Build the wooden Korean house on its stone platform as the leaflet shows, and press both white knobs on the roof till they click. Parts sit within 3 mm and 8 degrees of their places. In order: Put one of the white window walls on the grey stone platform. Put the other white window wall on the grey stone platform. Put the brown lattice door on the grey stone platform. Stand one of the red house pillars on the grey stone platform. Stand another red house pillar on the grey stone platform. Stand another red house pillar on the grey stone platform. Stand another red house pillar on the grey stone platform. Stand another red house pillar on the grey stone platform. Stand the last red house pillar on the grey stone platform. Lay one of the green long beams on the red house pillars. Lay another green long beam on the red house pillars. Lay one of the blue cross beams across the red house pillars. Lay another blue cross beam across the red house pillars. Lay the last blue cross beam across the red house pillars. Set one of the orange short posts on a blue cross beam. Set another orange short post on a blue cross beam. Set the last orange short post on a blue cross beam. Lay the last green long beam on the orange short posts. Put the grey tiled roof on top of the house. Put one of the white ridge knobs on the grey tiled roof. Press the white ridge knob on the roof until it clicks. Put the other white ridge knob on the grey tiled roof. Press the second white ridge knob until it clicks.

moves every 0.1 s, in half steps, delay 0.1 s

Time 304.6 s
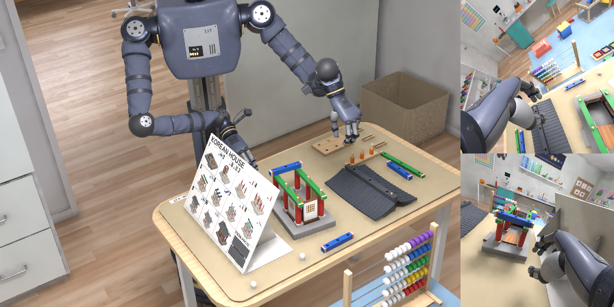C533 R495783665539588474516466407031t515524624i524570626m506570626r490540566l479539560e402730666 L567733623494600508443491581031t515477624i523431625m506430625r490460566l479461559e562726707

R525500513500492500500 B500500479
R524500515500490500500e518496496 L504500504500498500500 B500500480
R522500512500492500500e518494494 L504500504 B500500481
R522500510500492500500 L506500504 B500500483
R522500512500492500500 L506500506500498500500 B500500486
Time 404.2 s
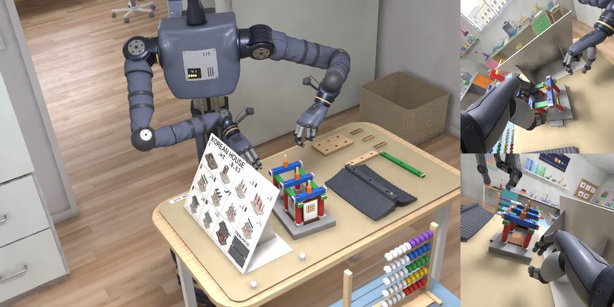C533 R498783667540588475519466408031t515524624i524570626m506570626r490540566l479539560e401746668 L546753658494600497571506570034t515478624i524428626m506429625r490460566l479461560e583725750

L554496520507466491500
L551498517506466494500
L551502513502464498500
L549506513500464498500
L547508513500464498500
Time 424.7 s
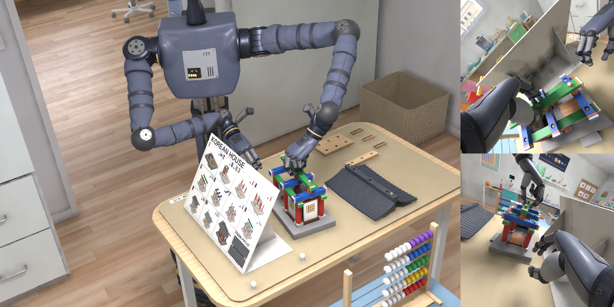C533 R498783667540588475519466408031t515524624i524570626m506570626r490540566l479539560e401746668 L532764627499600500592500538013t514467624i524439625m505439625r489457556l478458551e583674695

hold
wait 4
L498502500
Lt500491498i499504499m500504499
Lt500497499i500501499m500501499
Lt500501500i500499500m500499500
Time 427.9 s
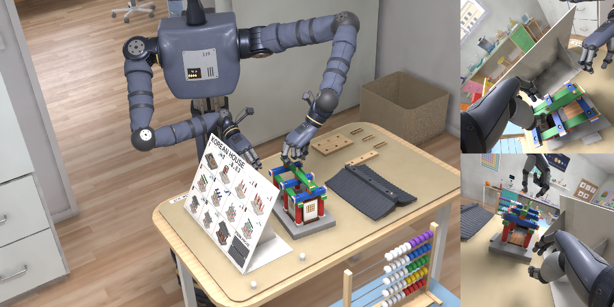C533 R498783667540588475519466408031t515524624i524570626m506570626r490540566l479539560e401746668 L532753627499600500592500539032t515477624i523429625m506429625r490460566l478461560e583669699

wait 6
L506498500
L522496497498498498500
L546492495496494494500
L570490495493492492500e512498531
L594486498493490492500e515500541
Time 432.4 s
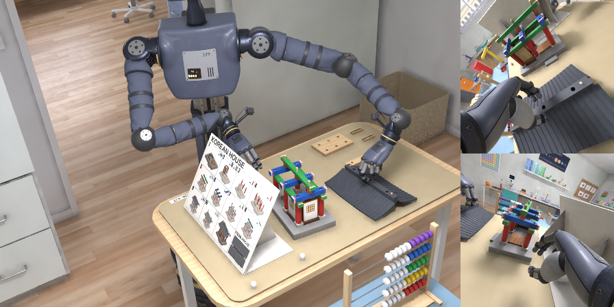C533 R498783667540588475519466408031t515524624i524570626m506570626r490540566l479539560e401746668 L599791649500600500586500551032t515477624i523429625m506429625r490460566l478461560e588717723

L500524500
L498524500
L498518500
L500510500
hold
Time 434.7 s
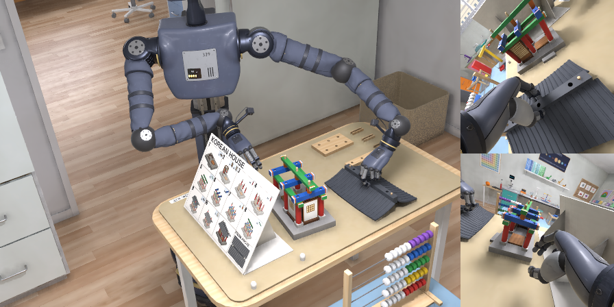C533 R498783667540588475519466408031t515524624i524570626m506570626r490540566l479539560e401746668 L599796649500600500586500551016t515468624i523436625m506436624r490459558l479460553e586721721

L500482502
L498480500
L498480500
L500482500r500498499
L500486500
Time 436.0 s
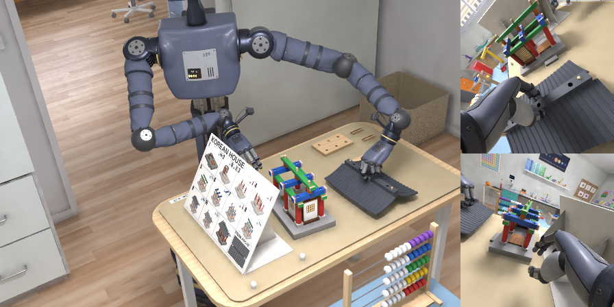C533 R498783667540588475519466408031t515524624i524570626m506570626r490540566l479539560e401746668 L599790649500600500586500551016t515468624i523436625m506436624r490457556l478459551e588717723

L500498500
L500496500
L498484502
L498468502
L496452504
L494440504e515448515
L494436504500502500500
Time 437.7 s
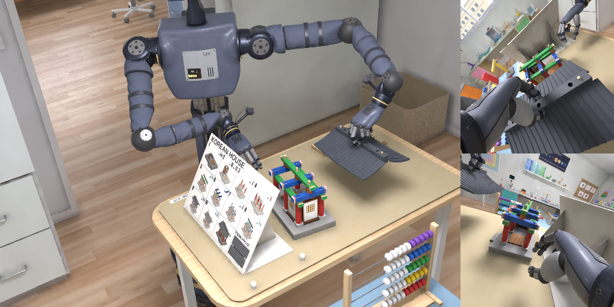C533 R498783667540588475519466408031t515524624i524570626m506570626r490540566l479539560e401746668 L588751648500600500588500547016t515468624i523436625m506437624r490457556l478459551e593686729

L449464485500504500500
L445472484
L443480482500504502500
L441484480e499584488
L443488480500502500500
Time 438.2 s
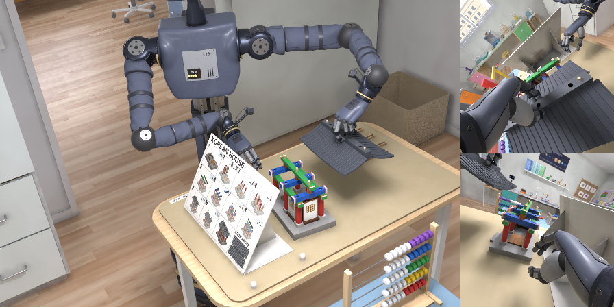C533 R498783667540588475519466408031t515524624i524570626m506570626r490540566l479539560e401746668 L573744643500600500590500544016t514468624i523437625m506436625r490457556l478459551e593691729

L440486478498504500500
L438492478500504500500
L438492478500504500500
L438492476500504500500
L438492476500504500500
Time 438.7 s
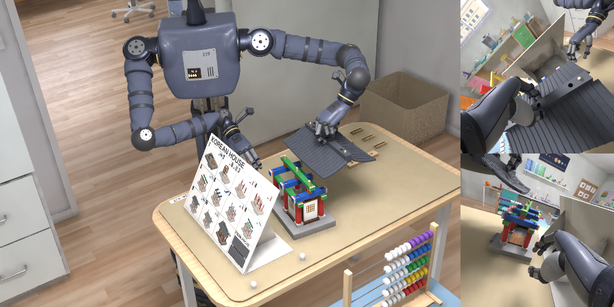C533 R498783667540588475519466408031t515524624i524570626m506570626r490540566l479539560e401746668 L556741636500600500592500540016t514468624i523437625m506436625r490457556l478459551e589710719

L438496478
L440500478500502502500
L442504478500504502500
L444510478
L446520478500502502500
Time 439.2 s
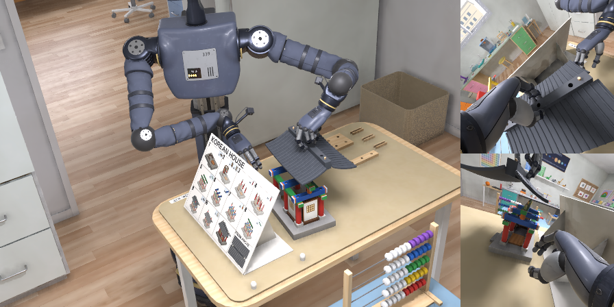C533 R498783667540588475519466408031t515524624i524570626m506570626r490540566l479539560e401746668 L541741631500600501593500538016t514468624i523437625m506436625r490457556l478459551e585717709

L455534483500502502500
L467544488
L484542495
L494530498
L498516500
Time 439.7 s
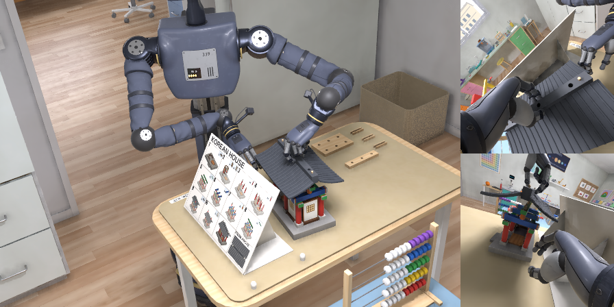C533 R498783667540588475519466408031t515524624i524570626m506570626r490540566l479539560e401746668 L532751627499600501593501537016t514468624i523437625m506436625r490457556l478459551e581724704

hold
L500498500
hold
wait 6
L498502502
L498504502500498500500
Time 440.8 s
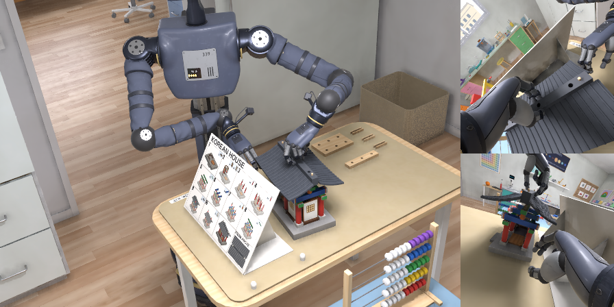C533 R498783667540588475519466408031t515524624i524570626m506570626r490540566l479539560e401746668 L532752627499600501593501537016t514468624i523437625m506436625r490457556l478459551e581724705

L498504502
L498502502
hold
hold
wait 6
L500500500500498500500
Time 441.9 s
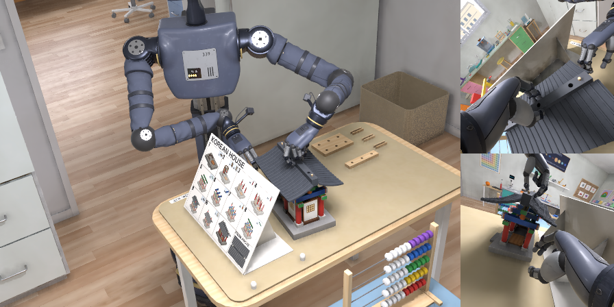C533 R498783667540588475519466408031t515524624i524570626m506570626r490540566l479539560e401746668 L532754627499600501593501538016t514468624i523437625m506436625r490457556l478459551e581725705

L500502500
L500504500
hold
L498504500
L498504500
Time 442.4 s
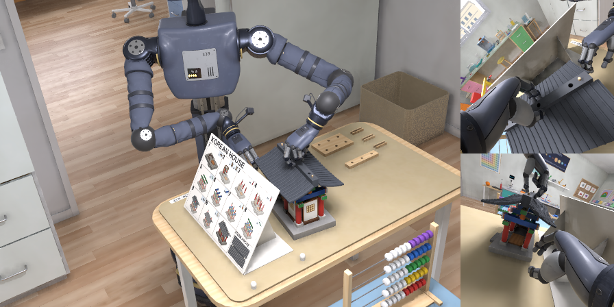C533 R498783667540588475519466408031t515524624i524570626m506570626r490540566l479539560e401746668 L532754627499600501592501539016t514468624i523437625m506436625r490457556l478459551e581725705

L500504500
L502504500
L500504500
L498502500
Lt503481493i500511496
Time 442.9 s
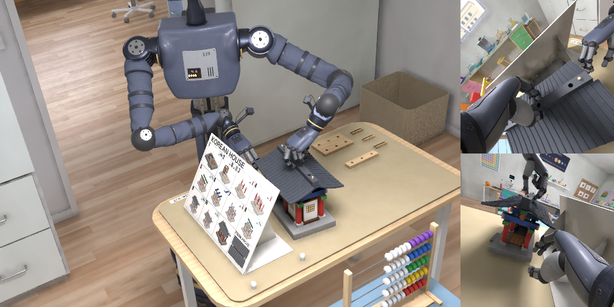C533 R498783667540588475519466408031t515524624i524570626m506570626r490540566l479539560e401746668 L532756627499600501592501539016t514468624i523437625m506436625r490457556l478459551e580725706

hold
hold
Li498509497
hold
hold
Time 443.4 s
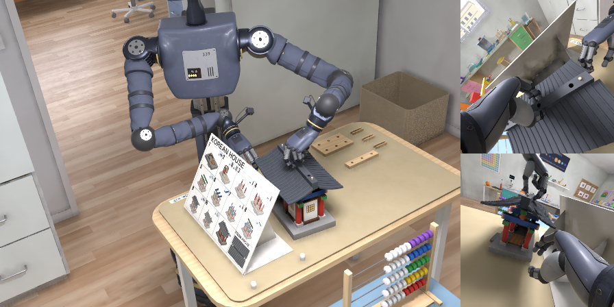C533 R498783667540588475519466408031t515524624i524570626m506570626r490540566l479539560e401746668 L532756627499600501592501539016t515469624i524437625m507437624r490457556l478459551e580725706

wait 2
L500500500
L500500498500498500500
L500502498
L500502500
L500504502
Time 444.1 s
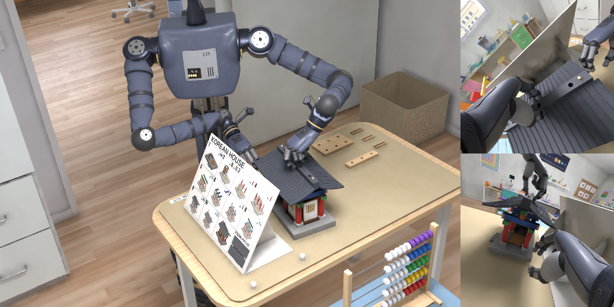C533 R498783667540588475519466408031t515524624i524570626m506570626r490540566l479539560e401746668 L532756627499600501592501539016t515468624i524437625m507437624r490457556l478459551e580725706

L500504502
L500504502
hold
L500502500
hold
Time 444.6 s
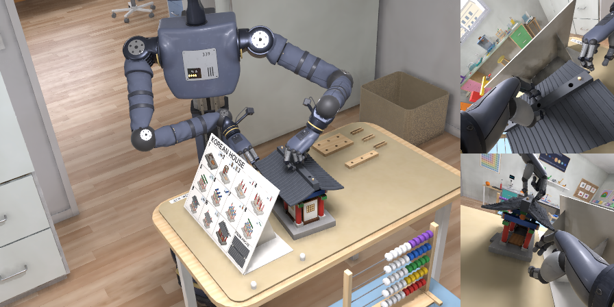C533 R498783667540588475519466408031t515524624i524570626m506570626r490540566l479539560e401746668 L532758627499600501592501539016t515468624i524437625m507437624r490457556l478459551e580726706

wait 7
L500502500
L500502500500502500500
hold
hold
L500502500t501485496i499507498m499507498
Lt500495498i500503499m500502499
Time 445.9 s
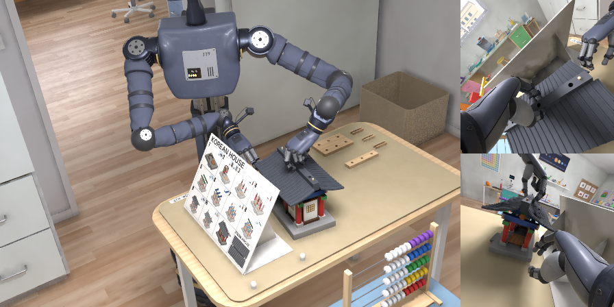C533 R498783667540588475519465408031t515524624i524570626m506570626r490540566l479539560e401746668 L532758627499600501592501538018t515469624i524436625m506436625r490457556l478459551e580726706

Lt500501500i500499500m500499500
Lt500502500i500498500m500498500
Lt500503500i500497500m500497500
L500502500t500504500i500496500m500496500
Lt500508500i500493500m500493500r500502504l500500503
Lr500501503l500501503
Lr500502507l501502506
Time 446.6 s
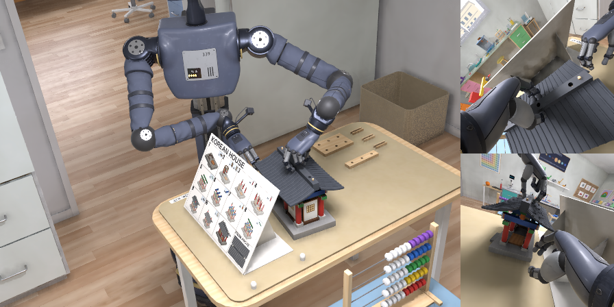C533 R498783667540588475519466408031t515524624i524570626m506570626r490540566l479539560e401746668 L532759627499600501592501538031t515476624i524430625m506430625r490458558l478459552e580726706

Lm500498501r500501504l500501504
Lr500500504l500500503
Lr500500502l500500502
Lr500500502
Lr500500502
Lr500500502l500500501
L498498500r500501501
L498490500r500501501
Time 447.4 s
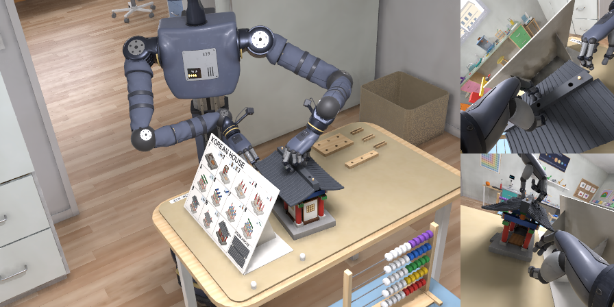C533 R498783667540588475519466408031t515524624i524570626m506570626r490540566l479539560e401746668 L532758627499600501592501538037t515479624i524428625m506427626r490459565l478460558e580726706

L498480500l501501501
L500468500
L500464500
L500470500
L498478500
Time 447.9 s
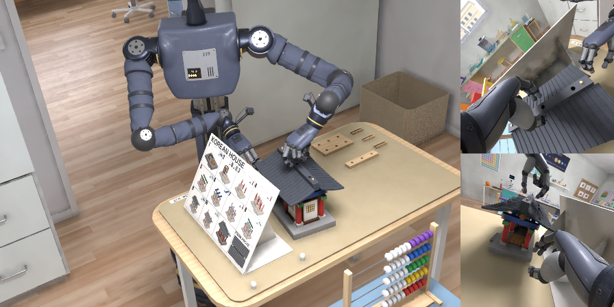C533 R498783667540588475519466408031t515524624i524570626m506570626r490540566l479539560e401746668 L532752627499600501592501539037t515479624i524428625m506427626r490460566l479461560e581724705

hold
hold
L500500500
hold
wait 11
R500494500e500494500 L500494500e502490502
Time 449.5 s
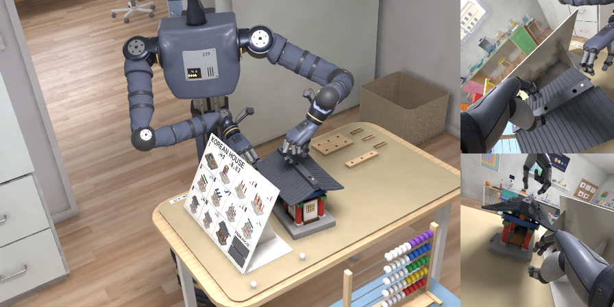C533 R498783667540588475519466408031t515524624i524570626m506570626r490540566l479539560e401746668 L532750627499600501592501538037t515479624i524428625m506427626r490460566l479461560e581724704

R500480500e500480500 L500480500e502476502
R500466500e500466500 L500466500e502464502
R500454500e500458500 L498454500e500458500
R500444500e500454498 L498444500e500454498
R498448500e500454498 L500448500e500454498
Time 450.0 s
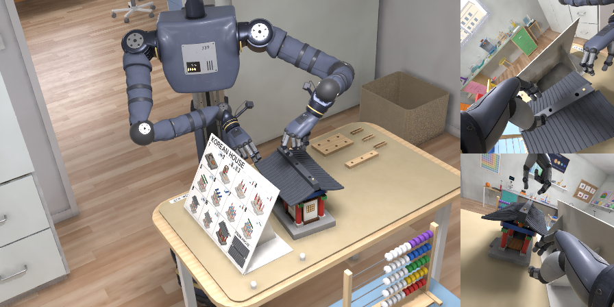C533 R498775667540588475519466408031t515524624i524570626m506570626r490540566l479539560e401739668 L532741627499600501592501539037t515479624i524428625m506427626r490460566l479461560e581717704

R498456500e500458500 L500458500e500458502
R500460500e500458500 L500460500e500460502
R500458500e500458500 L500458500e500458502
R500458500e500458500 L500456500e500458502
R500458500e500458500 L500458500e500458502
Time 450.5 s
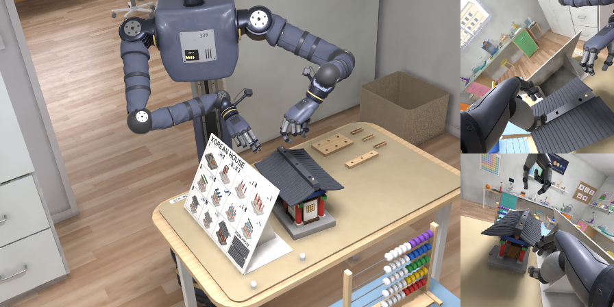C533 R498762667540588475519466408031t515524624i524570626m506570626r490540566l479539560e401728667 L532729627499600501592501538037t515479624i524428625m506427626r490460566l479461560e581705704

R500464500e500458500 L498464500e500460502
R500474500e500464502 L500474502e500464504
Re500480502
L500498500
hold
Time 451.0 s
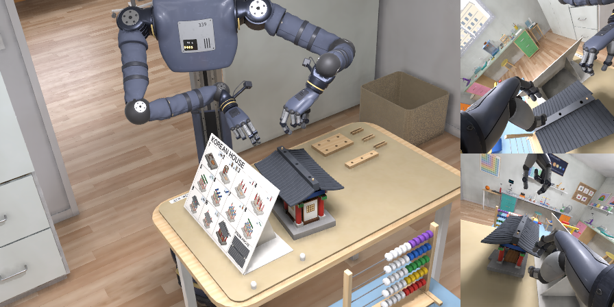C533 R498756667540588475519465408031t515524624i524570626m506570626r490540566l479539560e401718668 L532722627499600501592501538037t515479624i524428625m506427626r490460566l479461560e581695704

hold
hold
E498500
E485497
E459492
E427485
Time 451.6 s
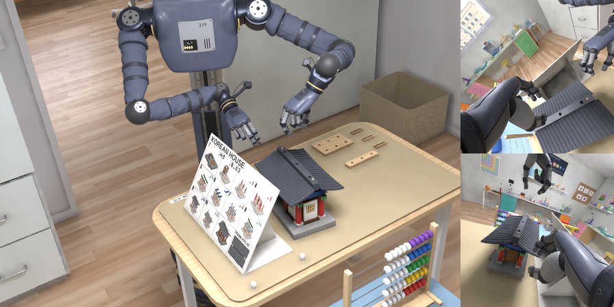C533 R498756667540588475519466408031t515524624i524570626m506570626r490540566l479539560e401718668 L532722627499600501592501538037t515479624i524428625m506427626r490460566l479461560e581696704

E395478
E370473
E354470
E349469
E355470
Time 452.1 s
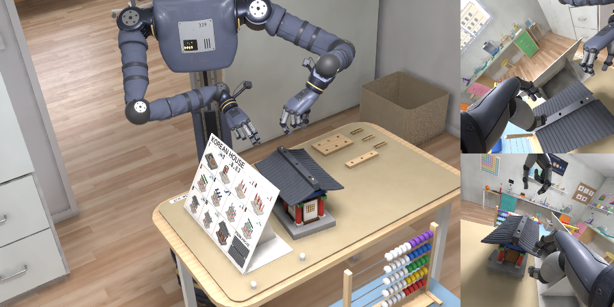C533 R498756667540588475519466408031t515524624i524570626m506570626r490540566l479539560e401718668 L532722627499600501592501538037t515479624i524428625m506427626r490460566l479461560e581696704

E373474
E400479
E434486
hold
hold
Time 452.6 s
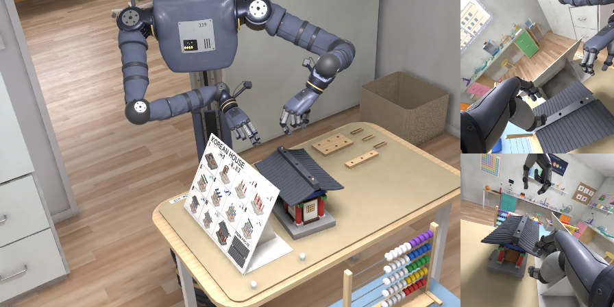C533 R498756667540588475519466408031t515524624i524570626m506570626r490540566l479539560e401718668 L532722627499600501592501538037t515479624i524428625m506427626r490460566l479461560e581695704

hold
hold
hold
hold
R500496502
R500480502
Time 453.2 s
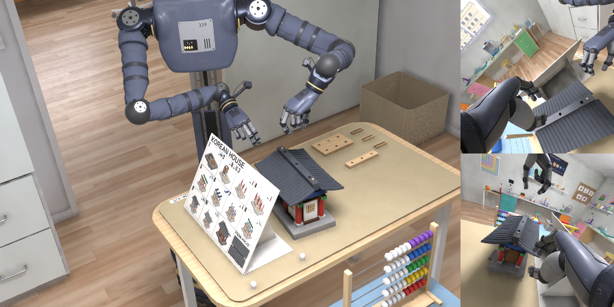C533 R498756667540588475519466408031t515524624i524570626m506570626r490540566l479539560e401718668 L532722627499600501592501538037t515479624i524428625m506427626r490460566l479461560e581695704

R500460502
R500440500e508482485
R501428502e513476481
R501424502e515476481
R500428502e516478483
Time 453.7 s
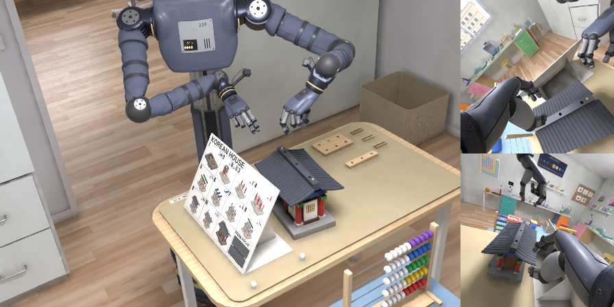C533 R498742667541588475519466408031t515524624i524570626m506570626r490540566l479539560e402715665 L532722627499600501592501538037t515479624i524428625m506427626r490460566l479461560e581695704

R500442500
R500460498
R500482500
R500494500
hold
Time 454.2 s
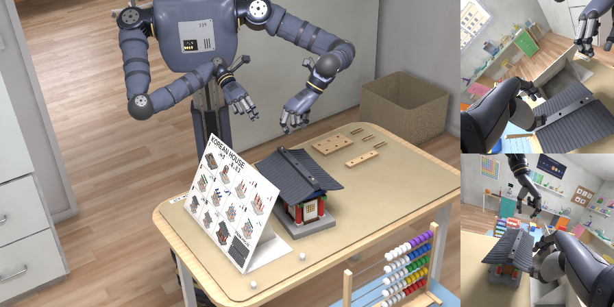C533 R498731667540588475519466408031t515524624i524570626m506570626r490540566l479539560e405711662 L532722627499600501592501538037t515479624i524428625m506427626r490460566l479461560e581696704

hold
E508502
E529507
E561515
E594523
E621529
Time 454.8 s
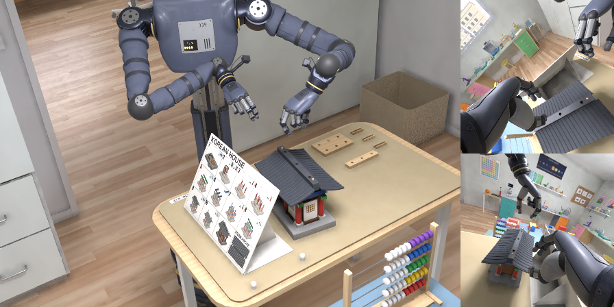C533 R498731667540588475519466408031t515524624i524570626m506570626r490540566l479539560e405711662 L532722627499600501592501538037t515479624i524428625m506427626r490460566l479461560e581696704

E637533
E641534
E630531
E607525
E573517
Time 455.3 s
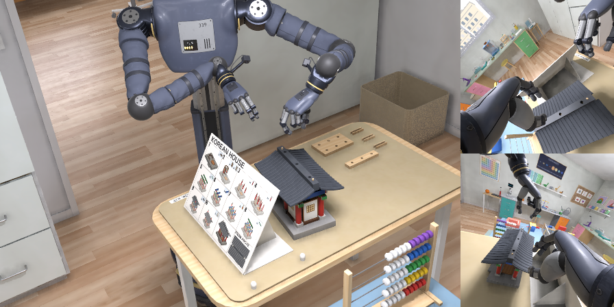C533 R498731667540588475519466408031t515524624i524570626m506570626r490540566l479539560e405711662 L532722627499600501592501538037t515479624i524428625m506427626r490460566l479461560e581696704

hold
hold
hold
hold
hold
hold
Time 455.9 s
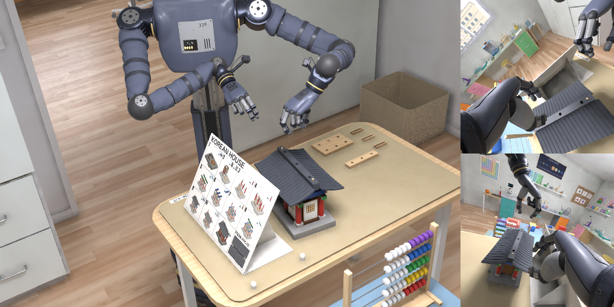C533 R498731667540588475519466408031t515524624i524570626m506570626r490540566l479539560e405711662 L532722627499600501592501538037t515479624i524428625m506427626r490460566l479461560e581696704

hold
B500500498
B498500492
B496500483
B494500474
L496498501 B492500466
B490500458
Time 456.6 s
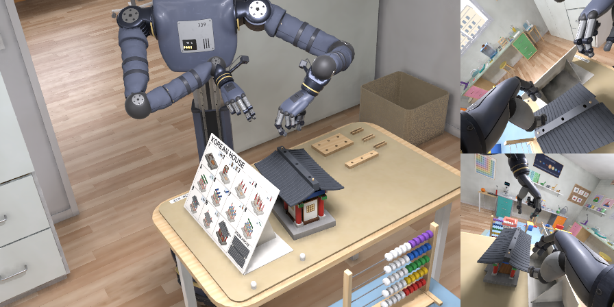C533 R495731667539588474515466407031t515524624i524570626m506570626r490540566l479539560e401711666 L527722625499600501594501534037t515479624i524428625m506427626r490460566l479461560e579696700

B489501450
R498500501 L498500501 B487501443
L497500499 B486501438
B484501433
R498498501 B483501428
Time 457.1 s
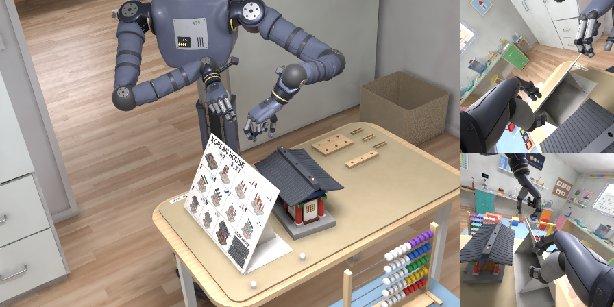C533 R478731666533588466497466406031t515524624i524570626m506570626r490540566l479539560e387711684 L501722619499600501599501515037t515479624i524428625m506427626r490460566l479461560e567696682

B482501424
L500498503 B482501421
B482502419
B482502418
B481502418
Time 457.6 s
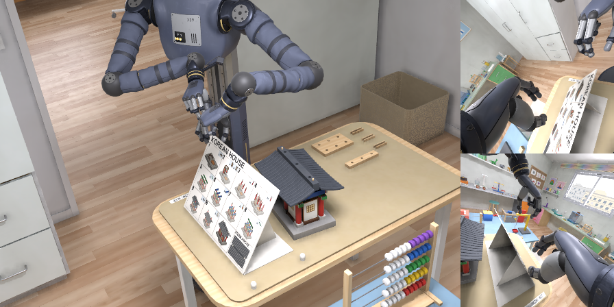C533 R455731672522588458470466411031t515524624i524570626m506570626r490540566l479539560e372711716 L464722621499600501599501486037t515479624i524428625m506427626r490460566l479461560e545696662

B481502420
B482502422
B483502425
B483502428
B484501432
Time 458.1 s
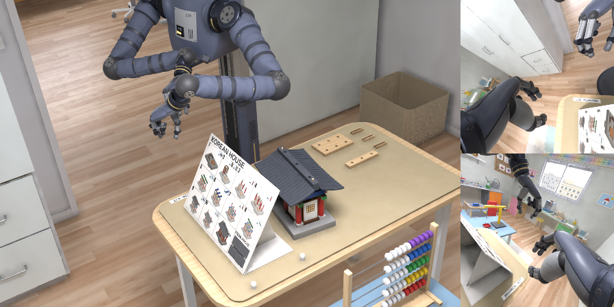C533 R434731685509588453445465424031t515524624i524570626m506570626r490540566l479539560e367711751 L426722634500600502590501457037t515479624i524428625m506427626r490460566l479461560e516696649

B486501438
R502500501 B488501444
B489501450
B490501457
B492501465
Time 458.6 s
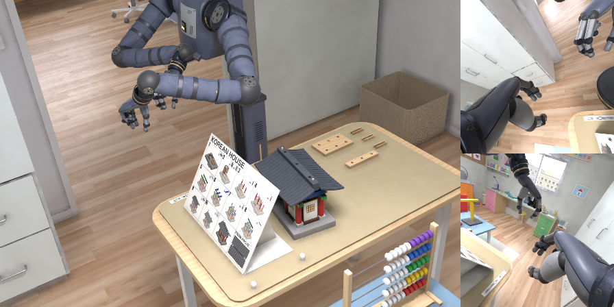C533 R421731699498588453429466439031t515524624i524570626m506570626r490540566l479539560e371711778 L402722650500600502579501438037t515479624i524428625m506427626r490460566l479461560e493696645

L502500498 B495501474
R502500498 B497501483
L503500496 B498501491
B504501497
B517501500
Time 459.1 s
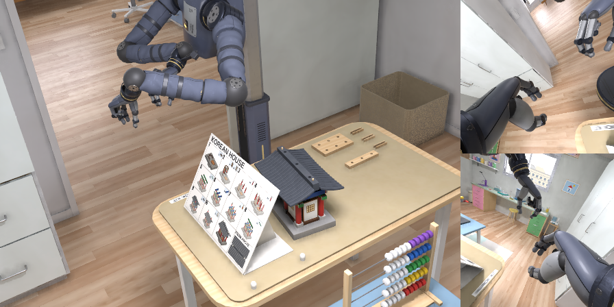C533 R417731705494588453424466445031t515524624i524570626m506570626r490540566l479539560e374711788 L394722657500600502573501432037t515479624i524428625m506427626r490460566l479461560e485696645

B531501498
B543500493
L485508495 B553500491
B559499494
B560499495
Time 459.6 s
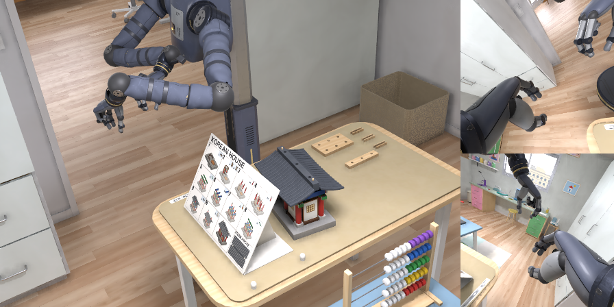C533 R402731696494588453424465444031t515524624i524570626m506570626r490540566l479539560e358711779 L380722649500600502574501432037t515479624i524428625m506427626r490460566l479461560e470696637

B558499496
B552499497
B542499497
B529499498
B514499499
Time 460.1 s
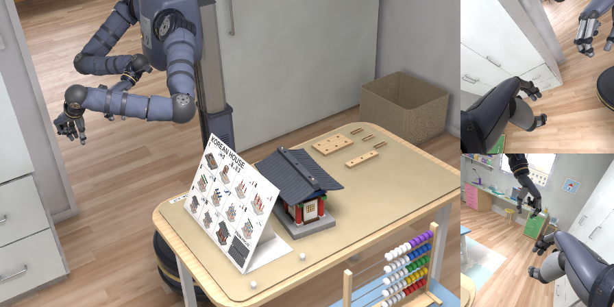C533 R374731684494588453424466445031t515524624i524570626m506570626r490540566l479539560e332711767 L351723636501600502573501432037t515479624i524428625m506427626r490460566l479461560e443696624

hold
hold
hold
hold
hold
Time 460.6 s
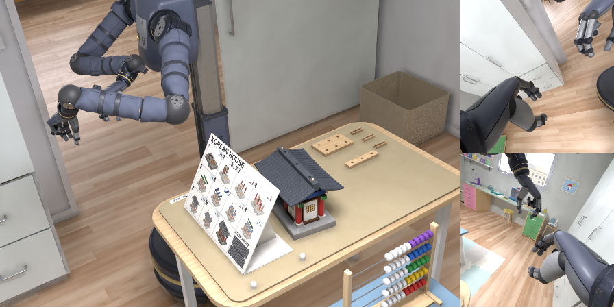C533 R372730683494588453424465445031t515524624i524570626m506570626r490540566l479539560e329711766 L349722636500600501573501431037t515479624i524428625m506427626r490460566l479461560e439696622

hold
hold
hold
hold
B500500500
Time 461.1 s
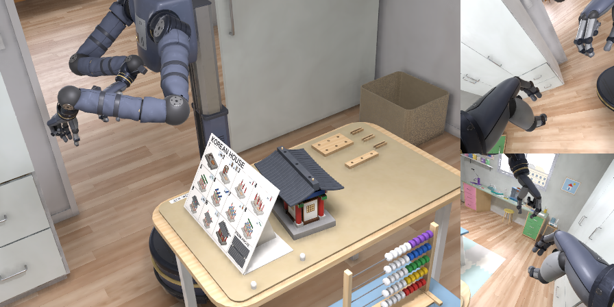C533 R372731683494588453424465445031t515524624i524570626m506570626r490540566l479539560e329711766 L349722635500600502573501432037t515479624i524428625m506427626r490460566l479461560e439696622

B505500500
B516500500
B529500500
B542500502
B552500502
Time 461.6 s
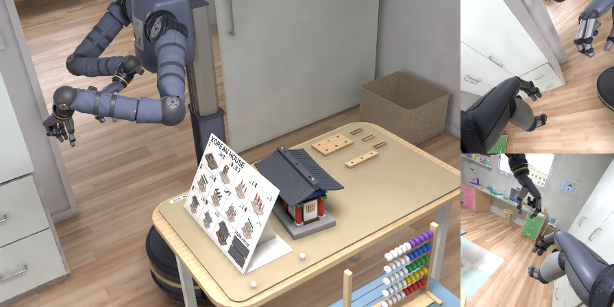C533 R367730681493588453424465445031t515524624i524570626m506570626r490540566l479539560e323711763 L344721634500600501573501431037t515479624i524428625m506427626r490460566l479461560e433696620

B559500502
B562500501
B561500501
B557500501
B549500501
